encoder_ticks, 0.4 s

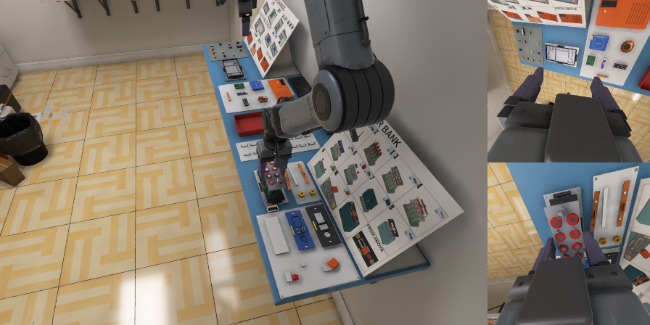R joints -18 48 -64 102 -3 -51 6, 57 -230 904, 0 0 -100, 94 -35 0, 57. L joints -24 29 -12 125 5 -90 -7, 325 329 1114, 20 30 -93, -41 -84 -35, 94. Torso joints 757. Base. Camera -364 -709 1622, 37 57 -73, 83 -55 0
1840,2599,1323,3213,2013,1463,2115,57,1777,2377,1916,3470,2108,1024,1963,94,757,0,0,2048

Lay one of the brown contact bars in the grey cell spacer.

1824,2642,1350,3301,1978,1421,2145,17,1778,2377,1916,3470,2108,1024,1963,94,757,0,0,2048
